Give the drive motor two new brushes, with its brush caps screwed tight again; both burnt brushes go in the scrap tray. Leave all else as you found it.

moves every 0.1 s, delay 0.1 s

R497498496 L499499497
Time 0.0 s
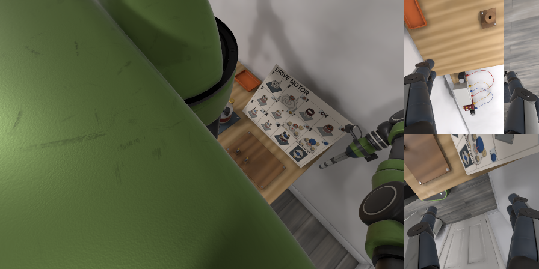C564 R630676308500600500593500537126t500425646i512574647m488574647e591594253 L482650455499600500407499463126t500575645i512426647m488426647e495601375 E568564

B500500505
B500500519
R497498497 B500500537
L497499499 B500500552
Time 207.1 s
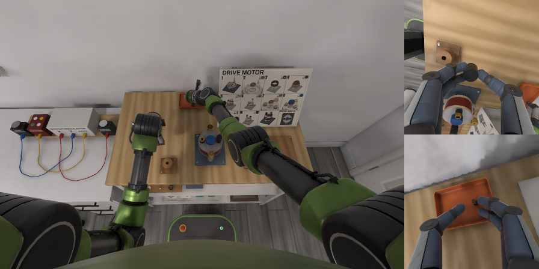C562 R491711417500582557599510487022t500479646i512519647m488519647e535628309 L454688346500600502481498598016t500517644i512485646m488484646e446655246 E500562

hold
R501495496
R501490494499500500500
R500482489498500500500
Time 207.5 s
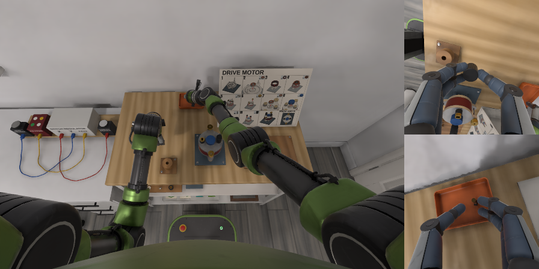C562 R491710416500582557599510487021t500480646i512519647m488519647e535630307 L454688346500600502481498598016t500517644i512485646m488484646e446655246 E500562

R501474485496500500500
R503464476494500500500
R506457468492500500500
R508456460490500499500
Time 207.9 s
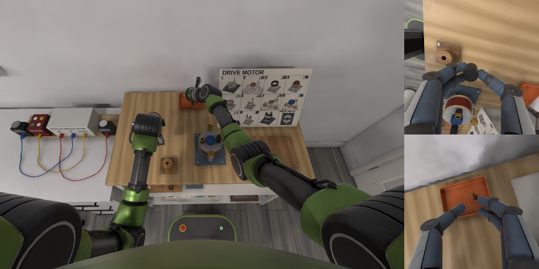C562 R491700409499585552599509487021t500480646i512519647m488519647e538638298 L454688346500600502481498598016t500517644i512485646m488484646e446655246 E500562

R510459454489500499500
R513464450488502500500
R516469449487503501500
R519473448486504501500
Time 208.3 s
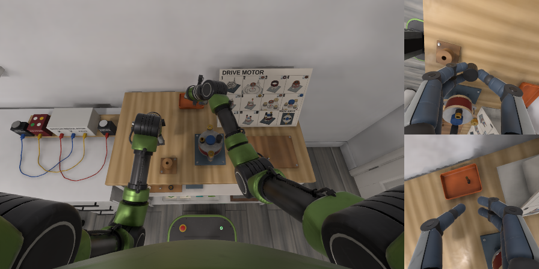C562 R495687394500591541598507484021t500480646i512519647m488519647e542645288 L454688346500600502481498598016t500517644i512485646m488484646e446655246 E500562

R522476448486505501500
R526480449486505501500
R530484450486504501500
R534490451487503501500
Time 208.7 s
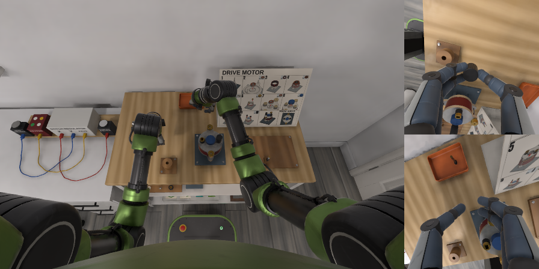C562 R502681379500596528597506479021t500480646i512519647m488519647e545648281 L454688346500600502481498598016t500517644i512485646m488484646e446655246 E500562

R537495451488501500500
R540500453489500499500
R542503455490499499500
R545506460491499499500
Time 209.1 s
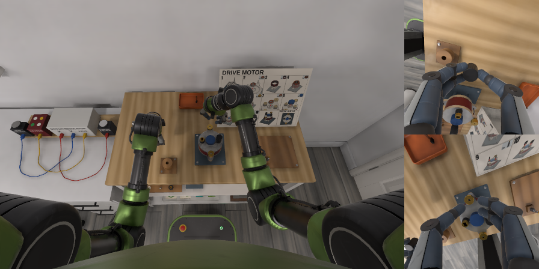C562 R516679361501599514597503476021t500480646i512519647m488519647e551652270 L454688346500600502481498598016t500517644i512485646m488484646e446655246 E500562

R548508463491499498500
R550510466492498498500
R551511467493497498500
R551512467495497498500
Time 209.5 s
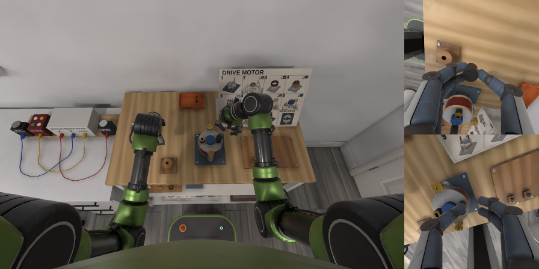C562 R532682349502600506598499478021t500480646i512519647m488519647e555654262 L454688346500600502481498598016t500517644i512485646m488484646e446655246 E500562

R550514467496496497500
R550516468496494497500
R549520470497492497500
R548527473497490497500
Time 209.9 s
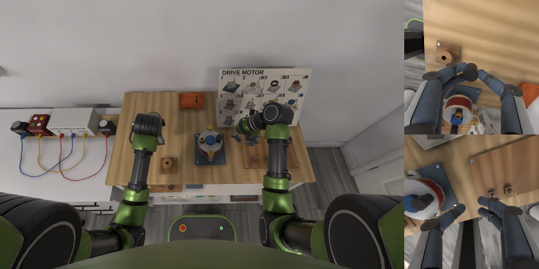C562 R549688339505600502599496484021t500480646i512519647m488519647e557655254 L454688346500600502481498598016t500517644i512485646m488484646e446655247 E500562

R544533475498488497500
R534534481498488497500
R523532487499490498500
R513525493499493499500
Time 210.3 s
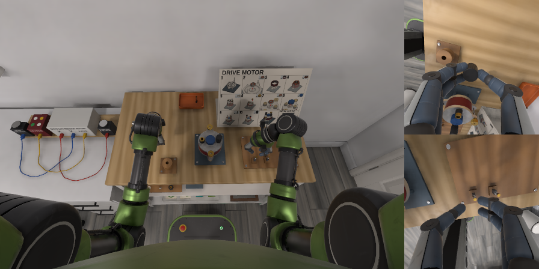C562 R561697333507600501600493496021t500480646i512519647m488519647e557655250 L454688346500600502481498598016t500517644i512485646m488484646e446655247 E500562

R506518496499495499500
R502510498
hold
R500501499
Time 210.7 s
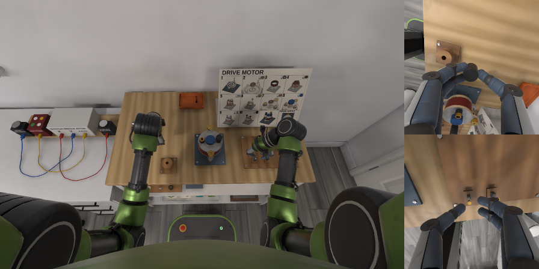C562 R563703332508600500600492502021t500480646i512519647m488519647e557655249 L454688346500600502481498598016t500517644i512485646m488484646e446655247 E500562

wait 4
R499500500
hold
hold
hold
R500501499
R499503499
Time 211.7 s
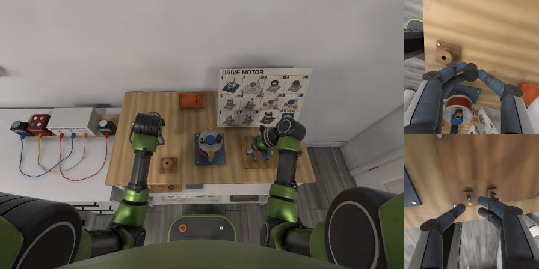C562 R563704332508600500600492502021t500480646i512519647m488519647e557655249 L454688346500600502481498598016t500517644i512485646m488484646e446655247 E500562

R499506499
R498509500
R498512500
R498514499
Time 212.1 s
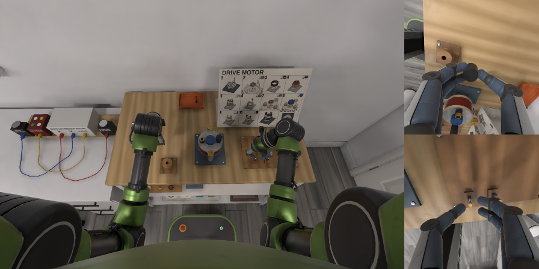C562 R563706332508600500600492502021t500480646i512519647m488519647e557655249 L454688346500600502481498598016t500517644i512485646m488484646e446655247 E500562

R498515499
R498514499
R498513499
R498512499
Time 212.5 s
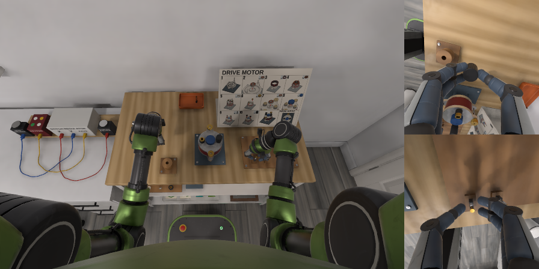C562 R562711332508600500600492502021t500480646i512519647m488519647e557655249 L454688346500600502481498598016t500517644i512485646m488484646e446655247 E500562

R499509499
R499506499
R499503500
hold
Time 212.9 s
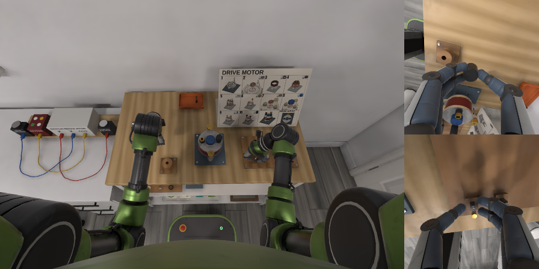C562 R562714332508600500600492502021t500480646i512519647m488519647e557655249 L454688346500600502481498598016t500517644i512485646m488484646e446655247 E500562

hold
R500500499
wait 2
Rt500506500i500494500m500494500
hold
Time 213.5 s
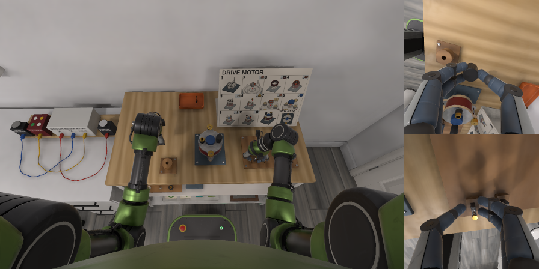C562 R562714332508600500600492502020t500481646i512518647m488518647e557655249 L454688346500600502481498598016t500517644i512485646m488484646e446655247 E500562

R500499499t500506500i500494500
Rt500506500i500494500m500494500
Rt500506499i500499499m500499499
Rt500506500
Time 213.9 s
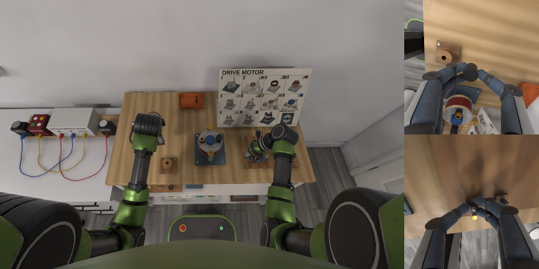C562 R562714332508600500600492502007t500489646i512514648m488514648e556655249 L454688346500600502481498598016t500517644i512485646m488484646e446655247 E500562

Rt500505500i500500499
Rt500502499i500497499m500497499
Rt500502498i500496499m500496499
hold
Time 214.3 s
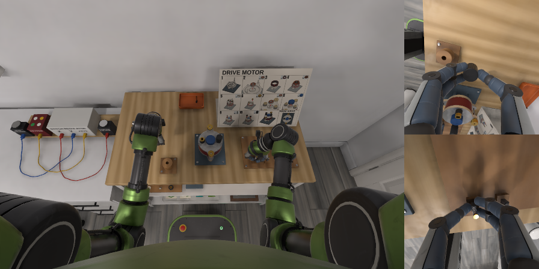C562 R562714332508600500600492502004t500491646i512512646m488513646e557655249 L454688346500600502481498598016t500517644i512485646m488484646e446655247 E500562

Rt500503499i500497500m500497500
Rt500503499
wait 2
R500498499
R500496499
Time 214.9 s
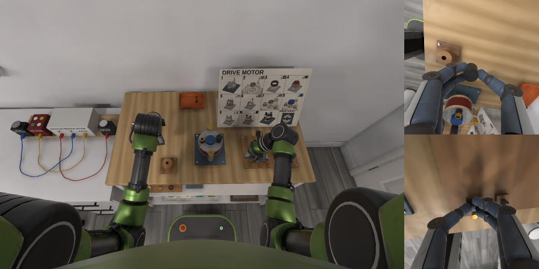C562 R562714332508600500600492502003t500491645i512510646m488511647e557655249 L454688346500600502481498598016t500517644i512485646m488484646e446655247 E500562

R500493499
R500491499
R500489499
R500487499
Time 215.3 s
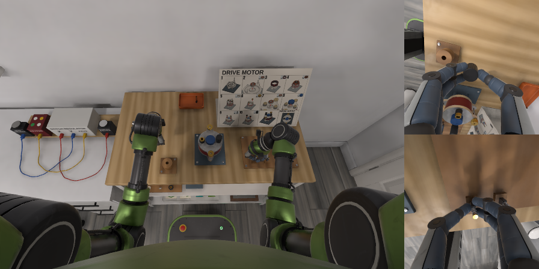C562 R562712332508600500600492502002t500491645i512510646m488511647e557655249 L454688346500600502481498598016t500517644i512485646m488484646e446655247 E500562

R500487499
R500488499m500497499
R500491499
R500493499
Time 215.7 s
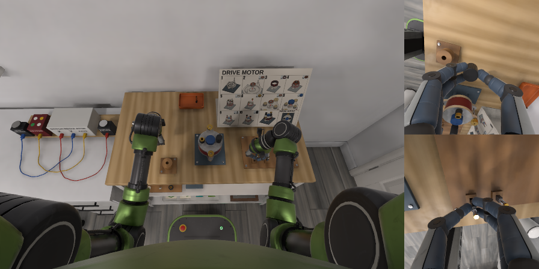C562 R562708332508600500600492502001t500492645i512509646m488511647e557655249 L454688346500600502481498598016t500517644i512485646m488484646e446655247 E500562

hold
hold
Ri500498499
hold
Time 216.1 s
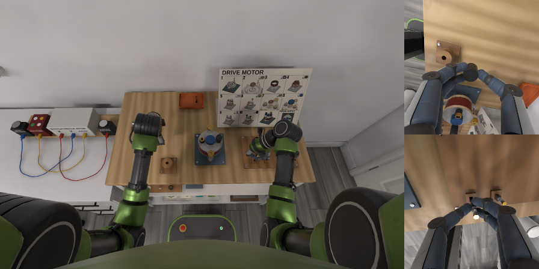C562 R562707332508600500600492502001t500492645i512509646m488511647e557655249 L454688346500600502481498598016t500517644i512485646m488484646e446655247 E500562

hold
R498496499501501500500
R497493499501502500500
R494486499501504500500
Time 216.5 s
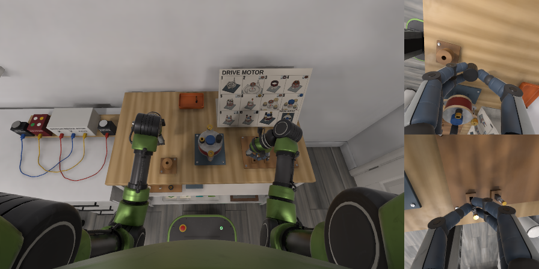C562 R562706332508600501600492501001t500492645i512508646m488511647e556655249 L454688346500600502481498598016t500517644i512485646m488484646e446655247 E500562

R491479499500506501500
R485469501501508501500
R479463503501509500500m500496499
R473461506501507500500
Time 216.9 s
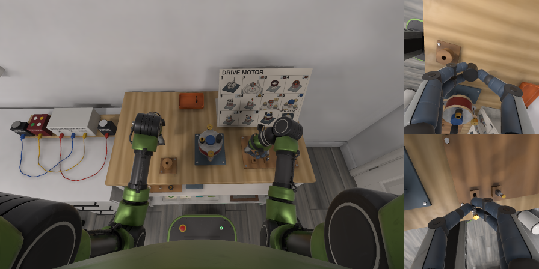C562 R557698333507600501599493493001t500492645i512508646m488511647e556655248 L454688346500600502481498598016t500517644i512485646m488484646e446655247 E500562

R468462508
R464465510500501500500
R462469512500499500500
R460474512
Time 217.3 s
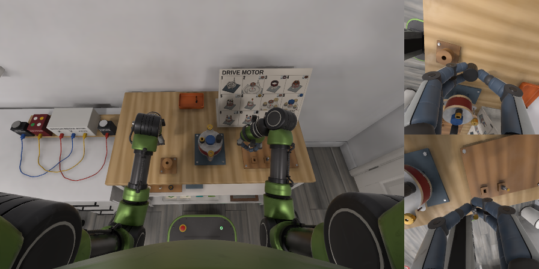C562 R548687335508600501599492489001t500492645i512508646m488511647e557655251 L454688346500600502481498598016t500517644i512485646m488484646e446655247 E500562

R458479513500498499500
R456486512500497499500
R454492512500495499500
R452496512500492499500
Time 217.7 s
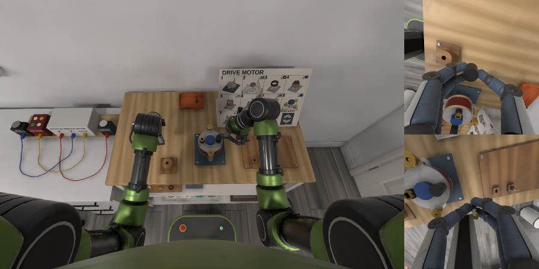C562 R532680340510600501599491493001t500492645i512508646m488511647e555655260 L454688346500600502481498598016t500517644i512485646m488484646e446655247 E500562

R451499512499489499500
R451500512499486499500
R452500512499485499500
R453503511500486499500
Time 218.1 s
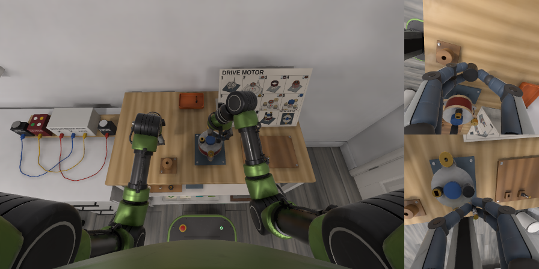C562 R518680344511599501599489505001t500492645i512508646m488511647e551653266 L454688346500600502481498598016t500517644i512485646m488484646e446655246 E500562

R456507509500487500500
R463512506500490500500
R471515504500493501500
R481514503
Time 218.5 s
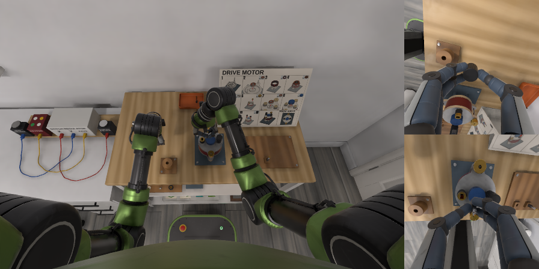C562 R503684347512599502597488520001t500492645i512508646m488511647e545651274 L454688346500600502481498598016t500517644i512485646m488484646e446655246 E500562

R488511502500498501500
hold
hold
hold
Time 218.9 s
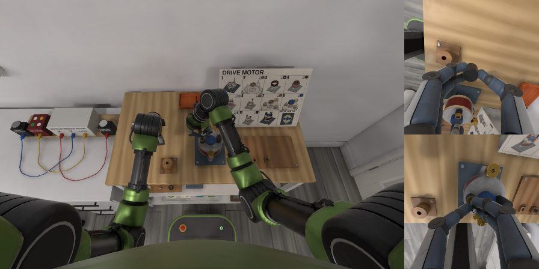C562 R500687348511599502597488521001t500492645i512508646m488511647e544650275 L454688346500600502481498598016t500517644i512485646m488484646e446655246 E500562

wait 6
R500500498
R500501498499499500500
R499502497499497500500
R499503497498496500500
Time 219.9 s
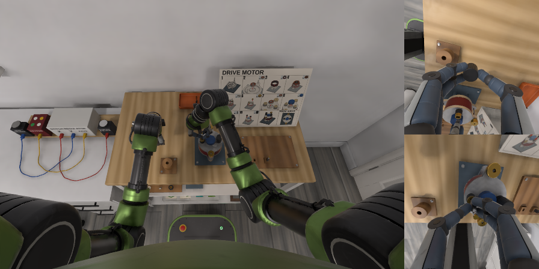C562 R500687348511599502597489522001t500492645i512508646m488511647e544650275 L454688346500600502481498598016t500517644i512485646m488484646e446655246 E500562

R500503498
R501503498499498501500
hold
hold
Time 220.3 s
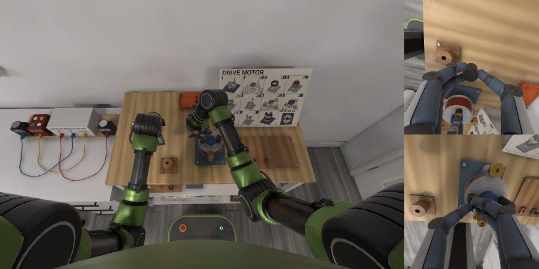C562 R500688347510599501596490525001t500492645i512508646m488511647e544650275 L454688346500600502481498598016t500517644i512485646m488484646e446655246 E500562

R501499499500499500500
R500499499
hold
hold
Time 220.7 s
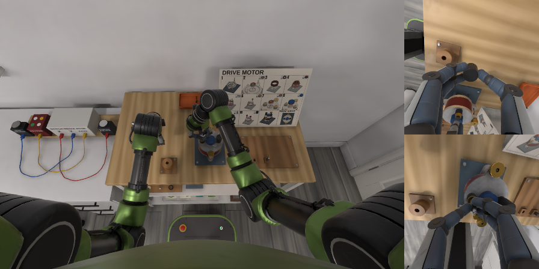C562 R500688347510599501596490526001t500492645i512508646m488511647e544650275 L454688346500600502481498598016t500517644i512485646m488484646e446655246 E500562

hold
R501500500500499500500
hold
hold
hold
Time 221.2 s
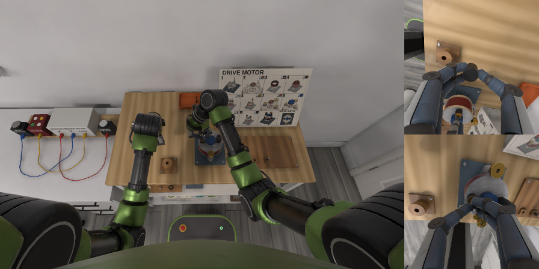C562 R500689348511599501596490527001t500492645i512508646m488511647e544650276 L454688346500600502481498598016t500517644i512485646m488484646e446655246 E500562

R501500499
R501501499
R501502499
R500502499
R500502498
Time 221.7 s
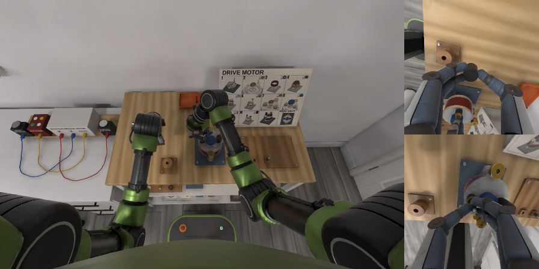C562 R500689348511599501596490527001t500492645i512508646m488511647e544650276 L454688346500600502481498598016t500517644i512485646m488484646e446655246 E500562

R500502498
R500502498
R500502498
R500503499
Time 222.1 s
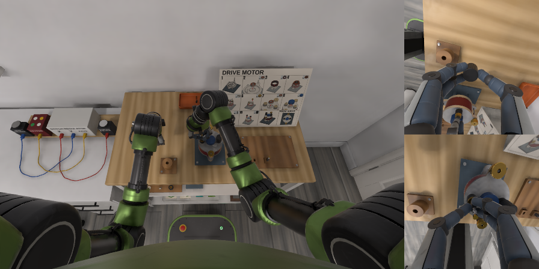C562 R500690348511599501596490527001t500492645i512508646m488511647e544650275 L454688346500600502481498598016t500517644i512485646m488484646e446655246 E500562

hold
hold
R500500499
hold
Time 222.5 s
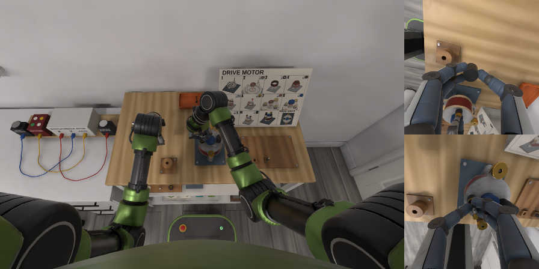C562 R500691348511599501596490527001t500492645i512508646m488511647e544650275 L454688346500600502481498598016t500517644i512485646m488484646e446655246 E500562

hold
hold
Rt500501500m500498499
Rt500499500i500499500m500499500
Rt500498500i500502500m500502500
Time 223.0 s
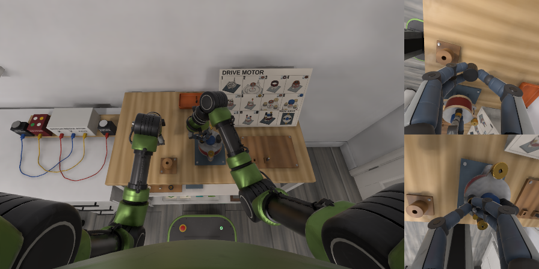C562 R499691348511599501596490527001t500491645i512508646m488511647e544650275 L454688346500600502481498598016t500517644i512485646m488484646e446655246 E500562

Rt500497500i500503500m500503500
Rt500496500i500505500m500505500
Rt500492500i500508500m500507500
Ri500507501m500505500
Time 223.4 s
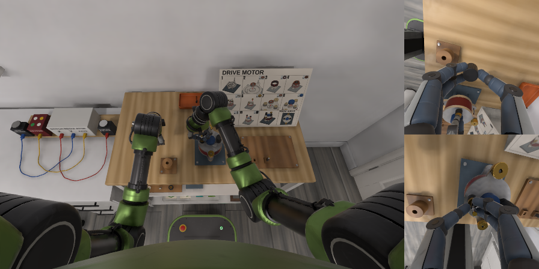C562 R499691348511599501596490527008t500488645i512511646m488514647e544650275 L454688346500600502481498598016t500517644i512485646m488484646e446655246 E500562

hold
Rt500497500
hold
Ri500501500
hold
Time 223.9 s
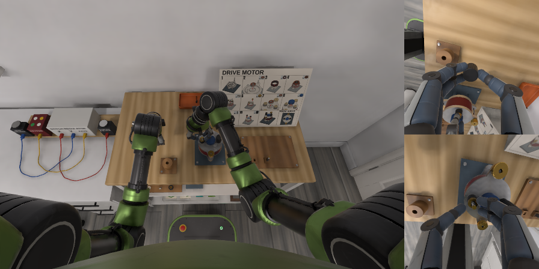C562 R499691348511599501596490527020t500481645i512518646m488518647e544650275 L454688346500600502481498598016t500517644i512485646m488484646e446655246 E500562

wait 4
R500496498 L501498499
R500492498 L502497499500499500500
R501484498500500501500 L505494499500498500500
R503478499500501502500 L508491499500497500500
R512474500501506503500 L511486499500496500500
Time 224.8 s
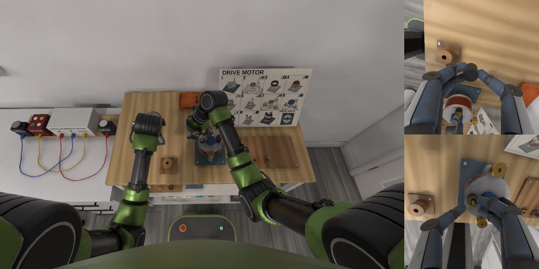C562 R500688347510599501596490527020t500481645i512518646m488518647e544650276 L455687346500600502480498598016t500517644i512485646m488484646e446655247 E500562

R522475499501512504500 L514484499500495500500
R531481499501517504500 L518485499500494500500
R535487499501520503500 L522488499499492500500
R537494500501522503500 L524491500499491500500
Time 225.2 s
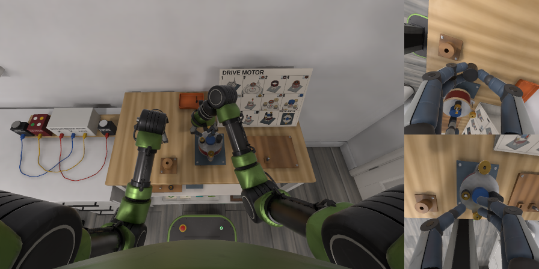C562 R505681347506600501598494517020t500481645i512518646m488518647e547651274 L459683346500600502475498597016t500517644i512485646m488484646e447655249 E500562

R537497500501522502500 L524494500499490500500
R538499499501522501500 L523496501499490500500
R538499498500522501500 L522497501499489500500
R538498497500522501500 L522498500499489500500
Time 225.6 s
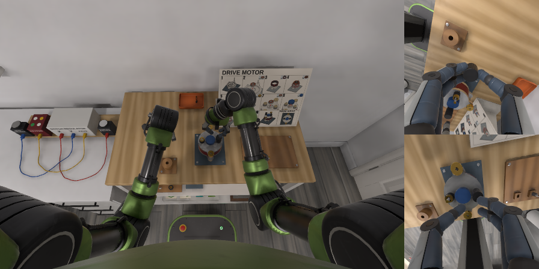C562 R518679348503600500599497488020t500481645i512518646m488518647e552653267 L467681346500600500463500593016t500518644i512485646m488484646e449655255 E500562

R538498498501522501500 L522498500499489499500
R538498498501522500500 L522498500498490499500
R538499498501522500500 L522498501499490499500
R538499497500522500500 L521498501499490500500
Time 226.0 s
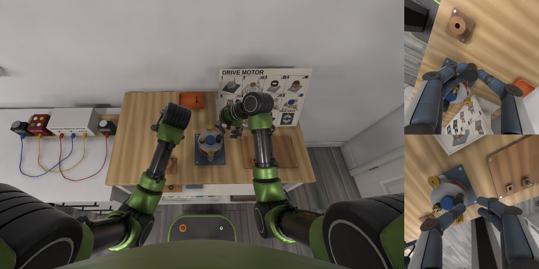C562 R531679348502600500593498464020t500481645i512518646m488518647e555654261 L475680347500600499452501588016t500518644i512485646m488484646e451654259 E500562

R537499497500522500500 L520499501499489500500
R538499496500522500500 L520498500499489500500
R538500496501522500500 L520498500499489500500
R538499497501522500500 L521498500499490500500
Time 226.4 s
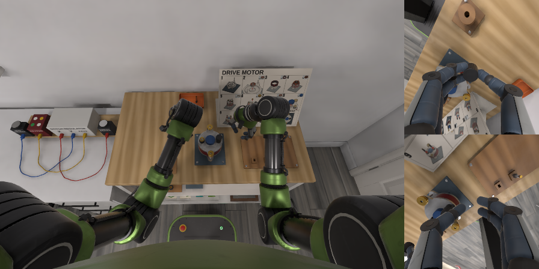C562 R543679347501600499581499441020t500481645i512518646m488518647e556655257 L482680348501600498442502581016t500518644i512485646m488484646e455653264 E500562

R538499497501522500500 L521499501499490500500
R537499498500522500500 L521500501499490500500
R537499498500522500500 L521500501499489500500
R537500498500522500500 L521500500500489500500
